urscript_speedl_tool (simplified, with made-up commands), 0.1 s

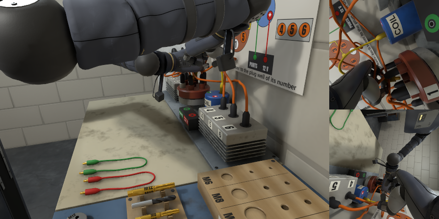R 105 112 564, 35 65 68, -88 0 47, 12, tips 17 28 106, 17 66 108, 6 44 74, -10 40 66, -21 39 60. L 108 155 786, 35 20 92, -94 9 34, 0, tips 16 -39 105, 19 -54 108, 6 -46 62, -10 -43 56, -22 -42 51. Base. Camera 321, -2 37 93, 100 6 0

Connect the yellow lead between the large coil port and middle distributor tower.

right: speedl(in_tool([0.000, 0.000, 0.000, 0.00, 0.00, 0.00]), a=5)
right: rq_move(221)
right: set_thumb([0.000, 0.000, 0.000])
right: set_index([0.000, 0.000, 0.000])
right: set_middle([0.000, 0.000, 0.000])
right: set_ring([0.000, 0.000, 0.000])
right: set_little([0.000, 0.000, 0.000])
left: speedl(in_tool([0.018, 0.001, 0.000, 0.00, 0.00, 0.00]), a=5)
left: rq_move(255)
left: set_thumb([0.000, 0.000, 0.000])
left: set_index([0.000, 0.000, 0.000])
left: set_middle([0.000, 0.000, 0.000])
left: set_ring([0.000, 0.000, 0.000])
left: set_little([0.000, 0.000, 0.000])
set_base([0.000, 0.000, 0.00])
